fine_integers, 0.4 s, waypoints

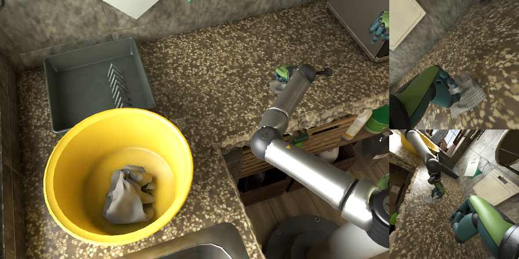R 461 -340 226, 19 18 -97, 68 69 26, 0, tips 22 44 81, 17 47 124, 6 43 74, -10 41 67, -22 39 60. L 602 -109 20, 4 -2 -100, -88 48 -4, 7, tips 15 -31 124, 15 -62 126, 6 -44 74, -10 -40 66, -21 -39 59. Camera 148 696 1073, 42 -31 -86, -61 -79 -1
46115,-33987,22571,11453,27801,3604,0,2153,4395,8058,1739,4660,12412,589,4346,7422,-1020,4059,6662,-2205,3908,5983,60163,-10863,2013,-15913,26820,-533,725,1477,-3078,12439,1548,-6237,12559,650,-4368,7439,-991,-4012,6583,-2130,-3907,5940

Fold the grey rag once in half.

46108,-33994,22571,11453,27801,3606,0,2166,4442,8108,1692,4713,12453,590,4346,7414,-1010,4053,6684,-2236,3894,6056,60114,-10841,1834,-15901,26827,-538,237,1478,-3679,12438,1548,-5737,12559,647,-4337,7385,-994,-4016,6595,-2107,-3907,5945
